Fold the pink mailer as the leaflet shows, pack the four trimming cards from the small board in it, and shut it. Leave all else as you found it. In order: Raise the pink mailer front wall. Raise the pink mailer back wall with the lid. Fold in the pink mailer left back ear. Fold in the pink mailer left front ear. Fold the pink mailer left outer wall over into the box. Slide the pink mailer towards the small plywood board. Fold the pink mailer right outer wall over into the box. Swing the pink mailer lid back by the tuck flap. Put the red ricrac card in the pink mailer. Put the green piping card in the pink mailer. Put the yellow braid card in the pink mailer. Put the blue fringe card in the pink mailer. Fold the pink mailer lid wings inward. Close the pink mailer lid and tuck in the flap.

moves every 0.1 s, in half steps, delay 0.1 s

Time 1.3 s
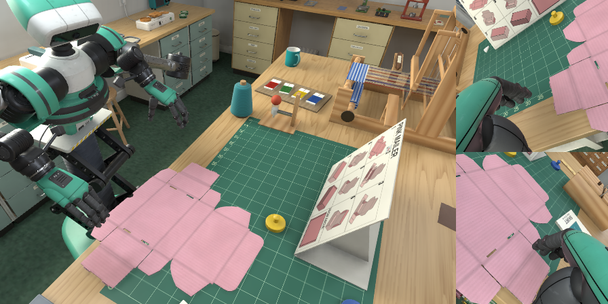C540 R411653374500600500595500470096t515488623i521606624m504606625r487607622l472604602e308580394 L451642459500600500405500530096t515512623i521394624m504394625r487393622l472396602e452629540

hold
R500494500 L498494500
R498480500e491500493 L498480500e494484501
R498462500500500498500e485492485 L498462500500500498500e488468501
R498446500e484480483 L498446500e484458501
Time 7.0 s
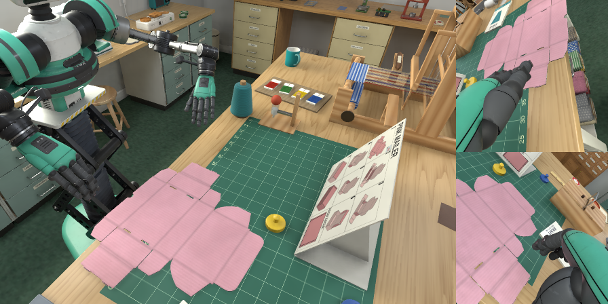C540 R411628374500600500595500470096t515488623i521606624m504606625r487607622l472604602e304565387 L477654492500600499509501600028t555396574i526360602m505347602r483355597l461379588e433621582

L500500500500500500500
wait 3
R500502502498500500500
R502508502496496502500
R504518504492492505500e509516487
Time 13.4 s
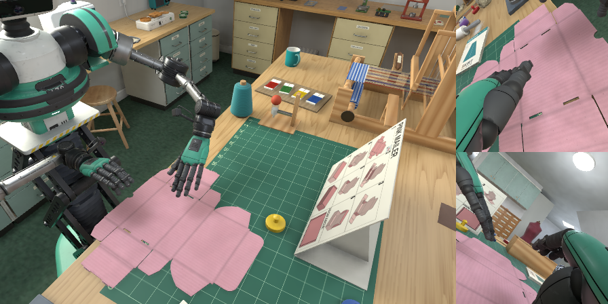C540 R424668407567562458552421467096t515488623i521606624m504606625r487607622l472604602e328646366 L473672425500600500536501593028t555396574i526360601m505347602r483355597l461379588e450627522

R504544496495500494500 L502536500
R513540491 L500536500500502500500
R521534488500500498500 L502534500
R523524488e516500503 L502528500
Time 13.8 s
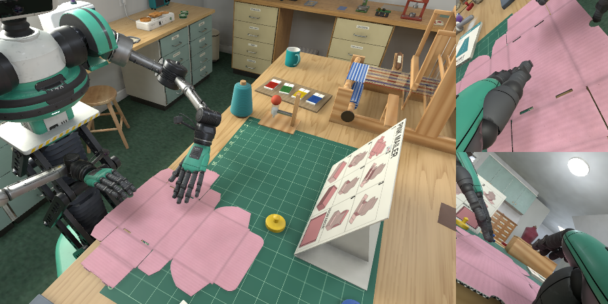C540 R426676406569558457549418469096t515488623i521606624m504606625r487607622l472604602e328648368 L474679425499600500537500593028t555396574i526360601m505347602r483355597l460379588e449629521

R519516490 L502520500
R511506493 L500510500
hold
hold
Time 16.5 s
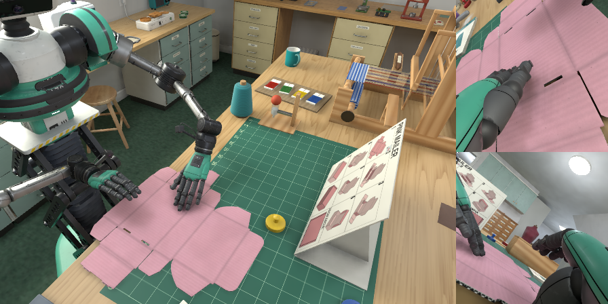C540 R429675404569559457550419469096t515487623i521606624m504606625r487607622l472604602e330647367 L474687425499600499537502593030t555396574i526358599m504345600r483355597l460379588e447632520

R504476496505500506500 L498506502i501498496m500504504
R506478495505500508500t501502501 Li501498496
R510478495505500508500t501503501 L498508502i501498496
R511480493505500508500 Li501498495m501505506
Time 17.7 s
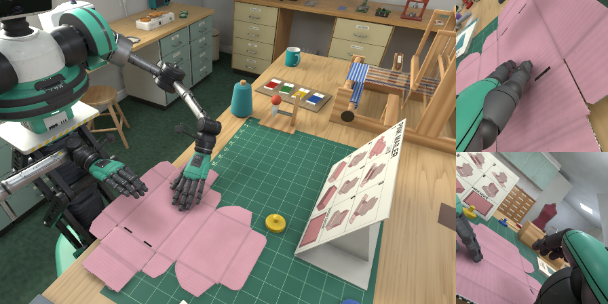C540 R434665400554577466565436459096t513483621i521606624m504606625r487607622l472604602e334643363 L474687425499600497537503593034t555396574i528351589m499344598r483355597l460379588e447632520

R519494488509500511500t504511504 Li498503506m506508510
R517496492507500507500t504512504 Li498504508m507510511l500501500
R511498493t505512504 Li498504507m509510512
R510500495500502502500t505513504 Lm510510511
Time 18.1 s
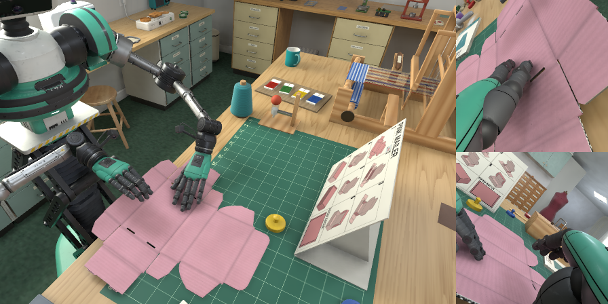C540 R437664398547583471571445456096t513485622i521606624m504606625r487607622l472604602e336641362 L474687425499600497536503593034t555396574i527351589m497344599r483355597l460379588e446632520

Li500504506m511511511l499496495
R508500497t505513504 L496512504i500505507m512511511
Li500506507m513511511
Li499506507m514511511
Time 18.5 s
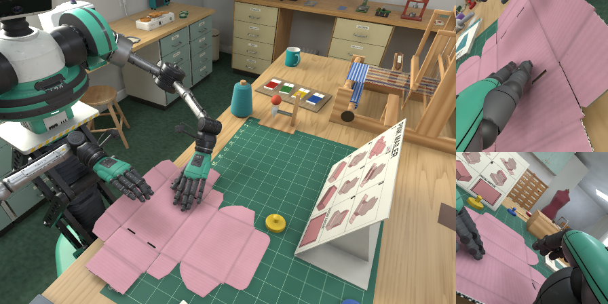C540 R437664398546584472572446456096t515487623i521606624m504606625r487607622l472604602e337641362 L474687425499600496536504593032t555396574i527353593m498346601r483355597l461380589e447632520

Lm514511511
Li498506507m514511511
L495512507i498506507m515511511
Rt503508502 Li498506506m515511510
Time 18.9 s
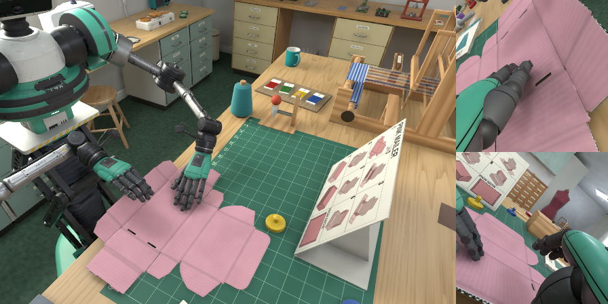C540 R438664398546584471571446456096t516490624i521606624m504606625r487607622l472604602e337641362 L474687425499600497535504593030t555396574i527356596m500347602r483355597l460379588e447632520

Rt503507502 L495512507m515510509
Rt502506502 Lm514510509
Rt501505501 Lm514510508
Rt501505501 Lm512509508
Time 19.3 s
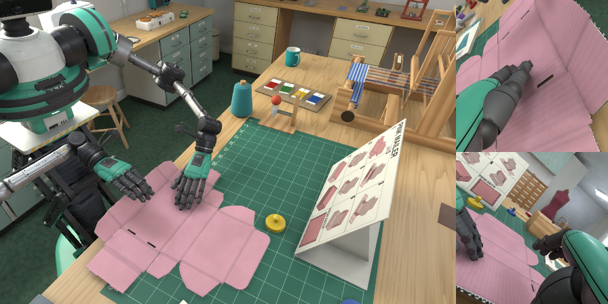C540 R438664398546584471571446456096t517490624i521606624m504606625r487607622l472604602e337641362 L474686425499600496535504593028t555396574i526358599m506348603r483355597l460379588e447632520

L494512505
Rt501506502 L494510505i500503503m510509508
R504500498502500502500t501506502 Lm509509507
R506502495505498506500t500505502 L494512505i500502502m508508507
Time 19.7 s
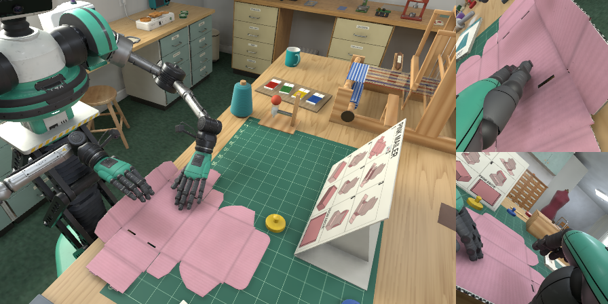C540 R438664398546584471571446455096t516489623i521606624m504606625r487607622l472604602e337641362 L474686425499600497535503593028t555396574i526359599m507348603r483355597l460379588e447632520

R509506493507498511500t502504501
R511508493510496517500t500504501 Lm507508507
R513510493512494521500t499504501 L494510505i500501501m507508507
R513512491512494523500t499503501 Li501501501m506507507
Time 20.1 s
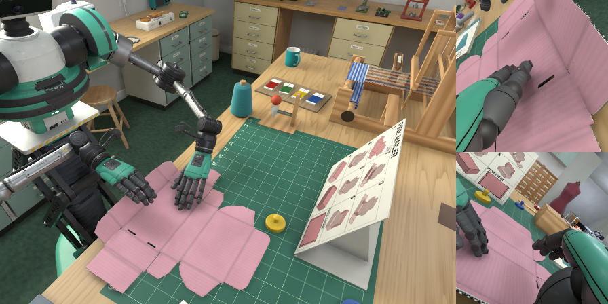C540 R439665397539589478577455455096t517489623i521606624m504606625r487607622l472604602e338640361 L474686425499600497536503593028t555396574i526359599m507348603r483355597l460379588e447632520

R511512491514496525500t499504501 Lm506508508
R511512491514498525500e524488494 Li501501501m505508508
R513512493514500525500 Li501500501m505507507
R513514493512500525500t500507502 Lm504507507
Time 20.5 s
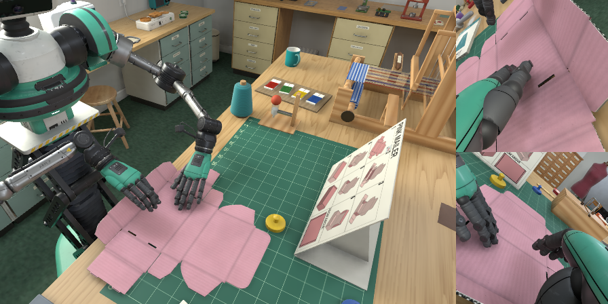C540 R440668397524596487584473454096t515486622i521606624m504606625r487607622l472604602e341638360 L474686425499600497536503593028t555396574i526358598m507347603r483355597l460379588e447632520

R513514493512500525500 Li501499499
R511516493512500523500t501508503 Lm504507507
R511516493514502523500 Li501500500l500501500
R511516493514502525500t502509503 Li500499499
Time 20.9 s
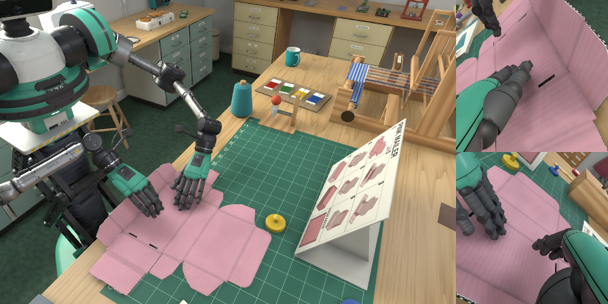C540 R441671396508600496588491452096t514485622i521606624m504606625r487607622l472604602e346638360 L474687425499600498536502593029t555396574i527357598m505347602r483355597l460379588e447632520

R513516493512502525500t503510503
R514518495512500525500 L498510502m505506507l499496495
R512518495512500525500 Lm505506506
R511516493512502525500t503508502 L496508502
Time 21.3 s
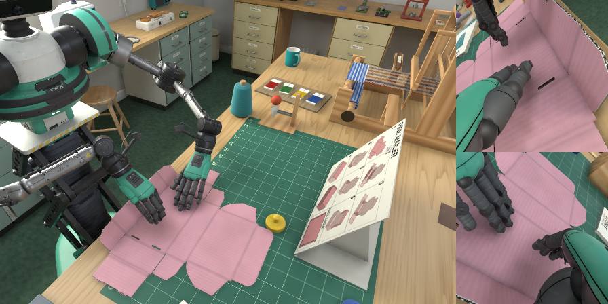C540 R442674395491599506587511452096t514488623i521606624m504606625r487607622l472604602e351637362 L474687425499600498536502593029t555396574i527357597m505347603r483355597l461381590e447632520

R510514495512502521500
R508512495510502517500t503508503 L498508502m505505505
R506510495507500511500t504510503
L498510502m504505505
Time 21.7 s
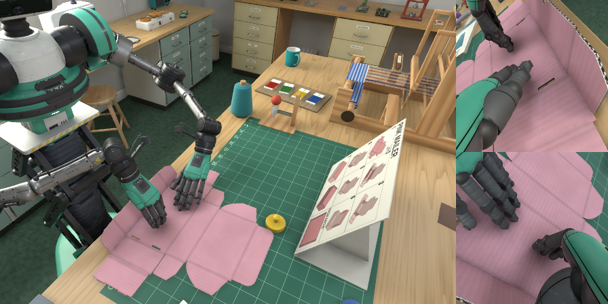C540 R443676395478597513585526454096t514486622i521606624m504606625r487607622l472604602e356637364 L474687425499600498537502593029t555396574i527357597m505347603r483355597l460380588e447633520

R504506498t504512503 Lm504505505
hold
Rt503512503
R504508498500502502500
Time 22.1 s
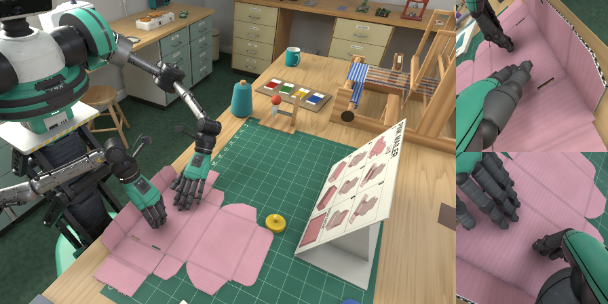C540 R443676395477596514585527454096t516488623i521606624m504606625r487607622l472604602e356636364 L474687425499600498537502593030t555396574i527357597m505347602r483355597l460379588e447633520

Rt502512503m500501500 L498510502m504505505
hold
Ll500498497
hold
Rt502510503
Rt502509502 L498510500
hold
Rt503509502 Lm504506507
Rt502507502
Rt502506501
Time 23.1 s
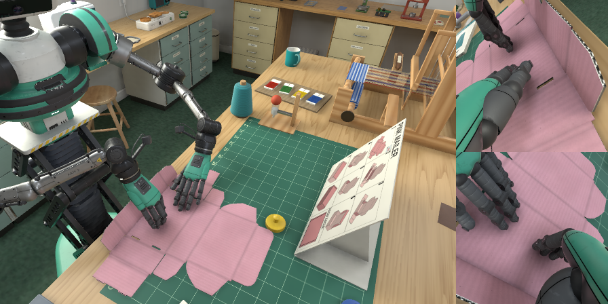C540 R443676395477596514585527454096t515488623i521606624m504606625r487607622l472604602e357636364 L474688425499600498537503593030t555396574i527357597m504346601r483355597l461380588e446633520

Rt502505501 L498510500
Rt502504501m500502501
Rt502503500
hold
Rm500503500
hold
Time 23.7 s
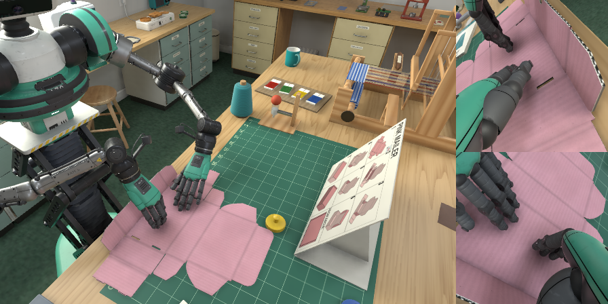C540 R443676395477596514585527454096t516490623i521606624m504605626r487607622l472604602e356636364 L474688425499600497537503593030t555396574i527357597m504346602r483355597l461380588e446633520

Rm501504499
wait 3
Rt501502501m500505499
Lm504507507
hold
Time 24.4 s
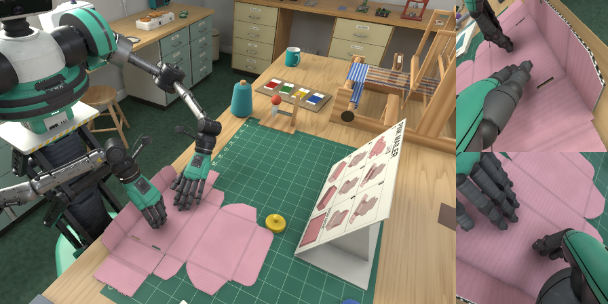C540 R443676395477596513585526454096t516489622i521606624m504605625r487607622l472604602e356636364 L474688425499600497537503593030t555396574i527357597m504346602r483355597l461379588e446633520

Rm500505499
Rt501504501
Rm500505499
hold
R504506498m500505500
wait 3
Rt500503500
hold
Rt500503501
Rt501503501
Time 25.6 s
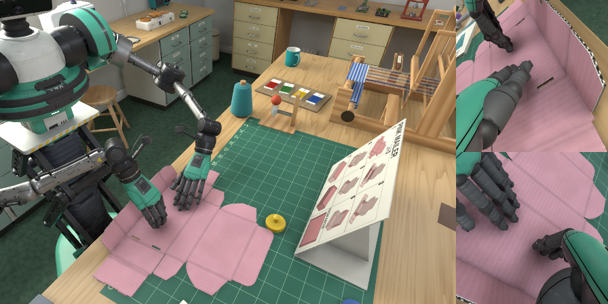C540 R443676395477596513585527454096t515490622i521606624m504606625r487607622l472604602e357636364 L474688425499600497537503593030t555396574i527357597m504347602r483355597l461379588e446633520

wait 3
Rm501505499 Ll500501500
hold
hold
Ll499496495
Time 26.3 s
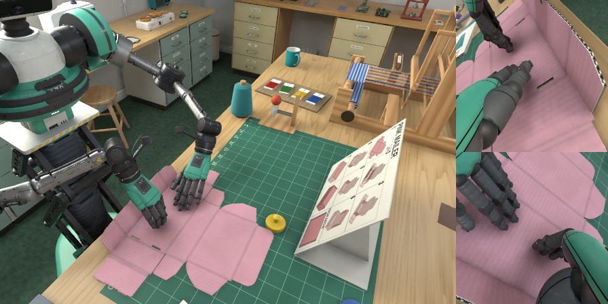C540 R443676395477596513585527454096t515489622i521606624m504607625r487607622l472604602e357636364 L474688425499600497537503593030t555396574i527357597m504347602r483355597l461381590e446633520

hold
Rm500504499
hold
Rm500503499
Lm505507508
Rm500503500
Rm500502500
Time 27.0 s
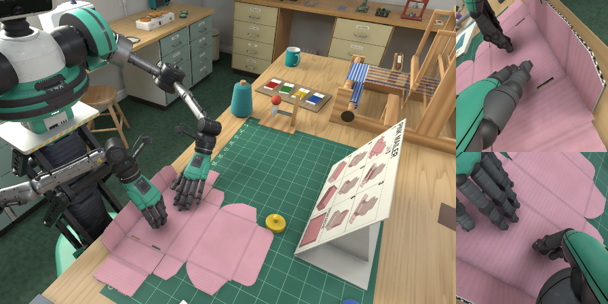C540 R443676395477596514585527454096t515489622i521606624m504608625r487607622l472604602e357636364 L474688425499600497537503593030t555396574i527357597m504346602r483355597l461379588e446633520

Lm504507507
Rm500502500 Lm504508508
Lm504507507
hold
Rm500501501
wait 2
Lm504507507
Rm500501500
hold
R502510498
R502514498 Lm504507507
R502516498
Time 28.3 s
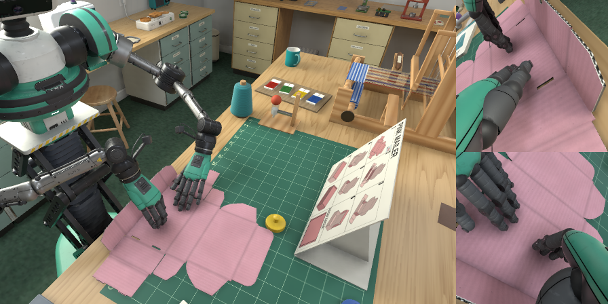C540 R443676395477596513585526454096t515489622i521606624m504607626r487607622l472604602e357636364 L474688425499600497537503593030t555396574i527357597m505347602r483355597l461379588e446633520

R500518498
R500520498
hold
R500520498
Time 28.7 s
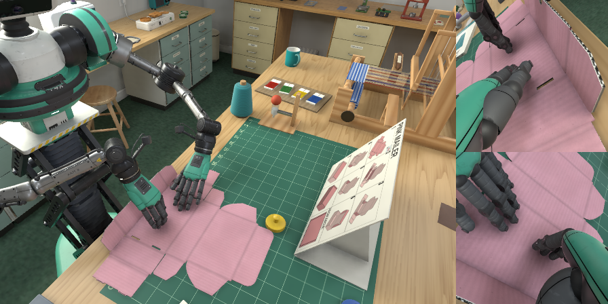C540 R443676395478597513585525454096t515489622i521606624m504606625r487607622l472604602e356637364 L474688425499600497537503593030t555396574i527357597m504347602r483355597l461379588e446633520

hold
R500522498
hold
Rm501502500 Ll500501500
R500520498t502504501
hold
Ll499496495
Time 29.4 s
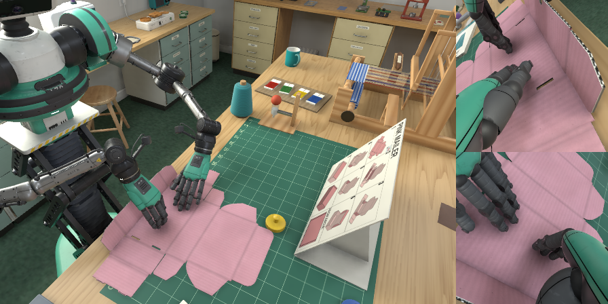C540 R443677395479597513585525454096t515488622i521606624m504606625r487607622l472604602e356637364 L474688425499600497537503593030t555396574i527357597m504347602r483355597l461381590e446633520

hold
Rm501502501
hold
Lm505506507
Rt505507503
Rt513522503
Lm505506506
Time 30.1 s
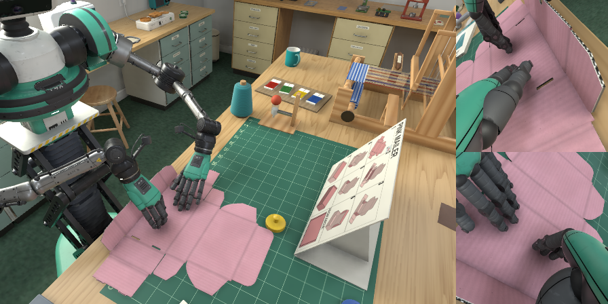C540 R443677395479597513585525454096t516487622i521606624m504606625r487607622l472604602e356637364 L474688425499600497537503593030t555396574i527357597m504346602r483355597l461380588e446633520

L500512500m505507507
Rt503515501 Lm505505506
Rt501512501 Lm505507507
Lm505506506
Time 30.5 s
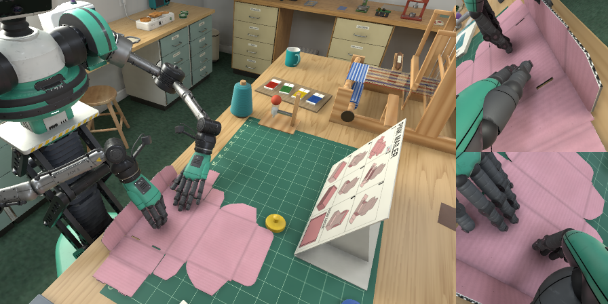C540 R443677395479597513585525454092t528499624i521606624m503607625r487607622l472604602e356637364 L474688425499600497537503593030t555396574i527357597m504346601r483355597l461380588e446633520

hold
Lm504507507
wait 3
R502520496503500508500
R504518496503500510500
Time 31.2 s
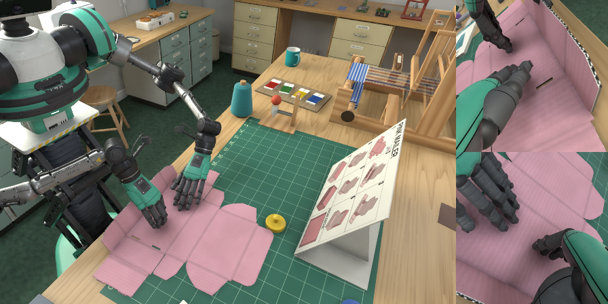C540 R443677395479597513585525454092t529499624i521606624m503607625r487607622l472604602e356637364 L474688425499600497537503593030t555396574i527357597m504346601r483355597l461379588e446633520

R504518496505502512500
R504518496505502512500 Lm505507508
R502518496505500512500
R502518496505500512500
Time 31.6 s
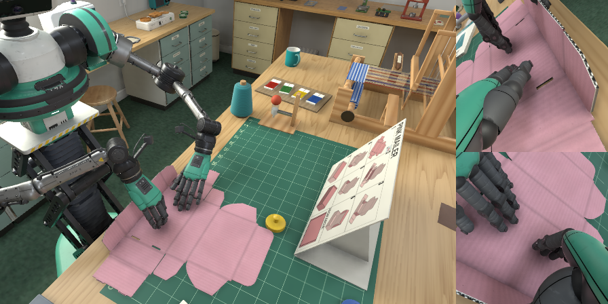C540 R444676395476596514584528453091t529499624i521606624m504606625r487607622l472604602e358636365 L474688425499600497537503593030t555396574i527357597m504346601r483355597l461379588e446633520

R502518496507500511500 Lm504507507
R502518498507500511500 Lm504508507
R502516498505500514500
R500516498505502514500
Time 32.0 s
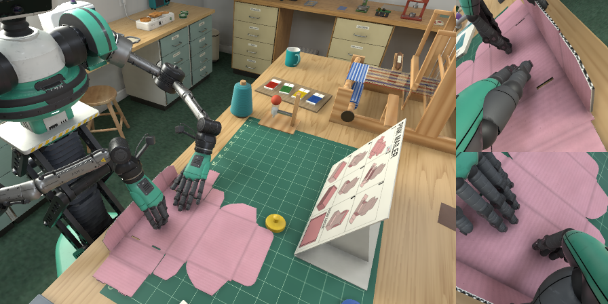C540 R444676395473595515583531454089t529501625i521606624m504605625r487607622l472604602e359636365 L474688425499600497537503593030t555396574i527357597m505346602r483355597l460379588e446633520

R500516498505502512500 Lm504508508
R500516496507500511500t501511500 Lm504507508
R500516496507500513500t501513500
R500516498507500513500t501515499 Lm504508509
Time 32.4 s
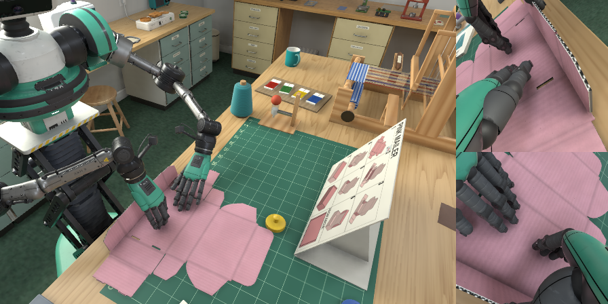C540 R444675395470594516582534455087t529504625i521606624m504605625r487607622l472604602e361635366 L474688425499600497537503593030t555396574i527357597m505346601r483355597l460379588e446633520

R500516498 Ll500501500
R500518498505500512500t501512499m501504501
R500518498t500510498m501505500
Ll499496495
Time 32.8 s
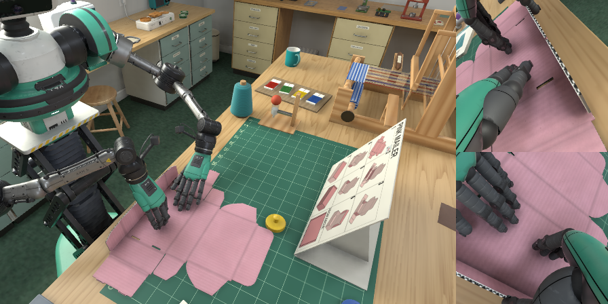C540 R445675394467593518581538455078t529512624i521606624m504605625r487607622l472604602e362635366 L474688425499600497537503593030t555396574i527357597m505346602r483355597l461381590e446633520

hold
hold
hold
Rt498511501
Rt498520502
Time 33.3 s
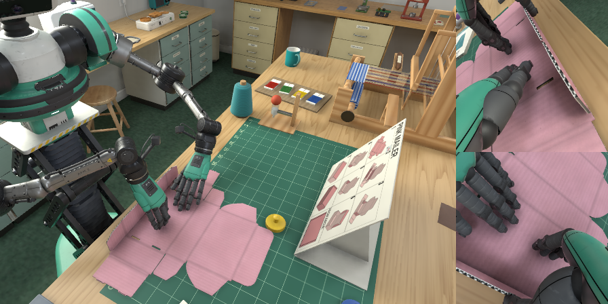C540 R445675394466592518581538455074t529516623i521606624m504605625r487607622l472604602e363634366 L474688425499600497537503593030t555396574i527357597m505346602r483355597l461380589e446633520

Rt498519501 Lm503508508
Rt499514500
Rt500507499m501506500
hold
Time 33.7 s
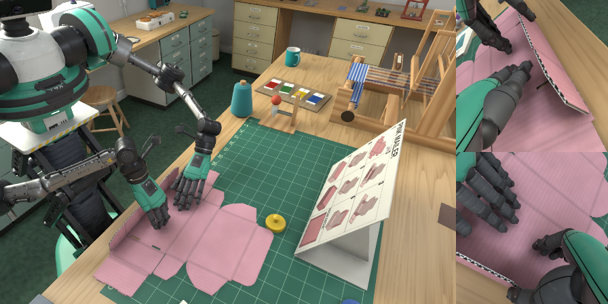C540 R445675395466592518581539455064t527526626i521606624m504606625r487607622l472604602e363634366 L474688425499600497537503593030t555396574i527357597m504347602r483355597l460380588e446633520

Rt501505500m501507500
hold
hold
hold
Rt498490500
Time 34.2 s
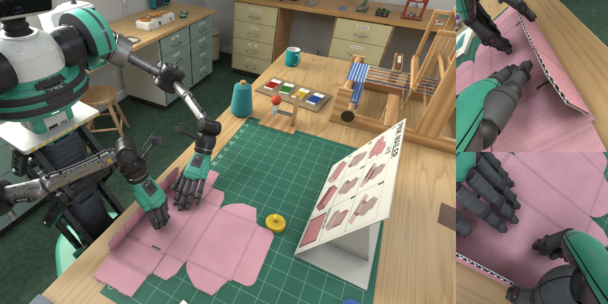C540 R445675394466592518581539455066t528525627i521606624m504606625r487607622l472604602e363634366 L474688425499600497537503593030t555396574i527357597m504347602r483355597l460379588e446633520

Rt496487498
Rt497490498
R498518498505500508500t498499498m501507500
Rt500503498m501506500
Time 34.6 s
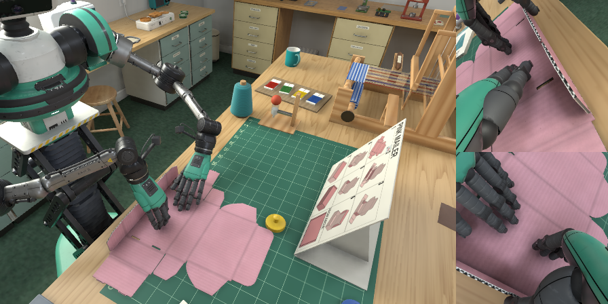C540 R445675394466592518581539455078t526513626i521606624m504605625r487607622l472604602e363634367 L474688425499600497537503593030t555396574i527357597m504347602r483355597l460379588e446633520

Rt501505498m501505500
Rt502506498m501504501
hold
hold
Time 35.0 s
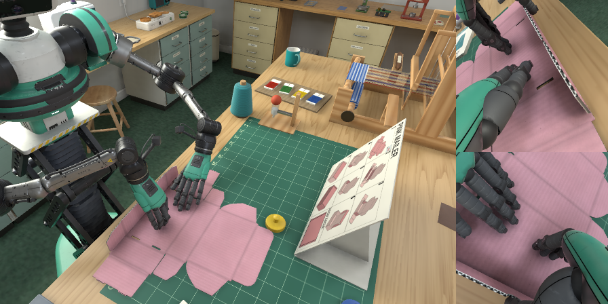C540 R445675394466592518581539455076t527513624i521606624m504605625r487607622l472604602e363634367 L474688425499600497537503593030t555396574i527357597m504347602r483355597l460379588e446633520

hold
hold
L504500500508502499500
L510486499510502499500
L522468500510502497500
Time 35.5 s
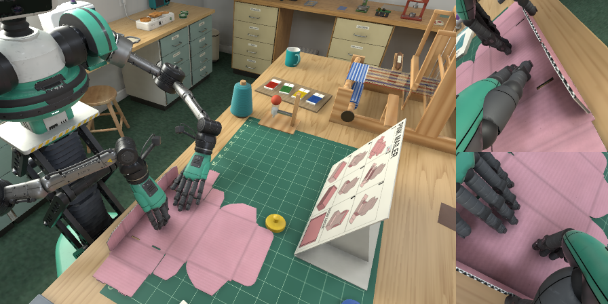C540 R445675394466592518581539456075t527515623i521606624m504604625r487607622l472604602e363634366 L474687425499600497537503593029t555396574i527357597m505347602r483355597l460379588e447633520

L535456505510500497500
L549464510506498499500m499499499
L560480515504496500500m497494494l500501500
L562494524502494500500m497493493
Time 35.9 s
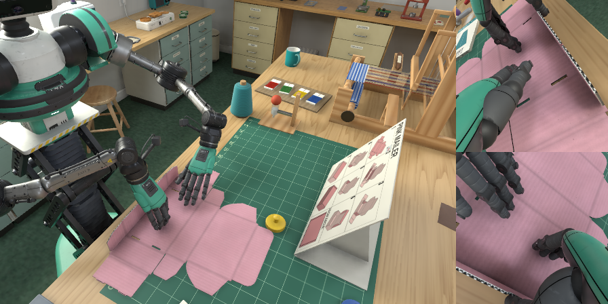C540 R445675394466592518581539456075t527515623i521606624m504604626r487607622l472604602e363634366 L480680426500600502537498593026t555396574i527357597m507354609r483355597l460379588e449629517

L561496529500492500500l500501500
L559500535500490500500l499496495
L559500535500490500500
L558500537500490500500
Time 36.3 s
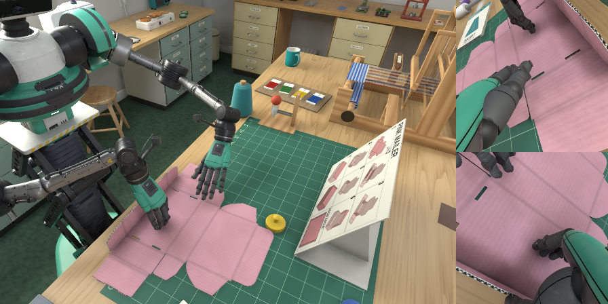C540 R445675394466592518581539456075t527515623i521606624m504604626r487607622l472604602e363634366 L492679432500600503532497595030t555396574i527357597m504347602r483355597l461382591e451627516

L557500535500492498500
L556508537500492498500
L551518535502492500500
L541520530502492500500
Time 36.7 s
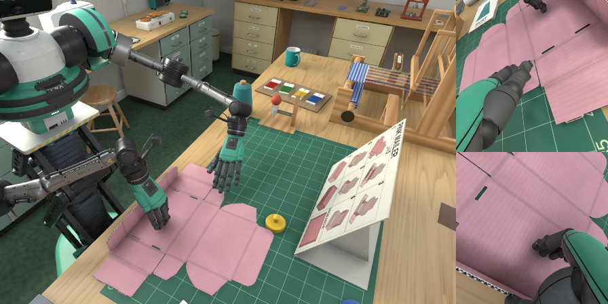C540 R445675394466592518581539456075t527515623i521606624m504604626r487607622l472604602e363634366 L503679439501600502526498596030t555396574i527357597m504347602r483355597l460380588e452625516

L530516519
L517510510
L506506503500498500500
hold
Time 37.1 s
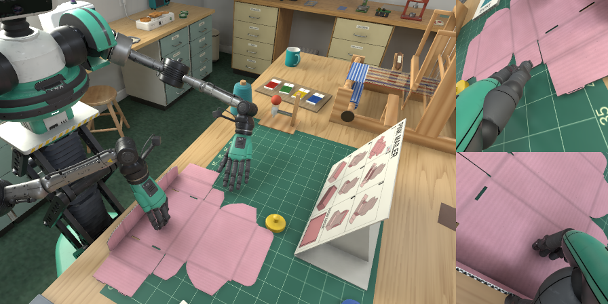C540 R445675394466592518581539456075t527515623i521606624m504604626r487607622l472604602e363634366 L509682444500600503523497597030t555396574i527357597m504347602r483355597l460380588e452625514

hold
hold
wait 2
L504502498
hold
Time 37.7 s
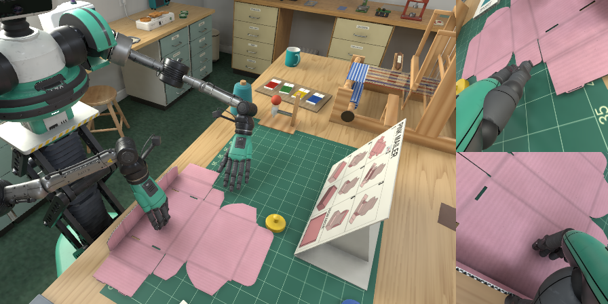C540 R445675394466592518581539456075t527515623i521606624m504604626r487607622l472604602e363634366 L509683444500600503522497598030t555396574i527357597m504347602r483355597l460379588e452625515

L504502498
hold
hold
R500522498t488504501i500498501m500498500r500497500l500498501
R502524496i500492501m500493499r500492500l500494503
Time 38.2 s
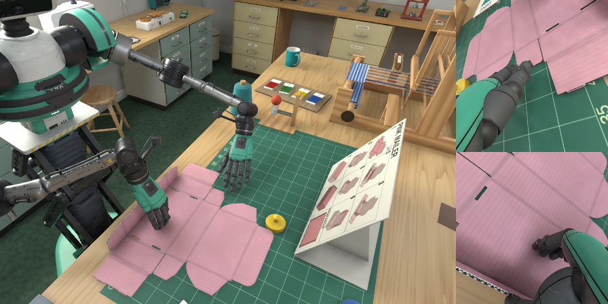C540 R445675394466592518581539456075t527515623i521606624m504604626r487607622l472604602e363634366 L510683444500600503522497598030t555396574i527357597m504347602r483355597l460379588e452625514

R506528495i500489501m500488500r500488500l500492504
R505528493i500487500m501487500r500488500
R503532492i501486500m500487500r500488500l500495502
R503532492t498505500i501485501m500488500r500488500l501493503
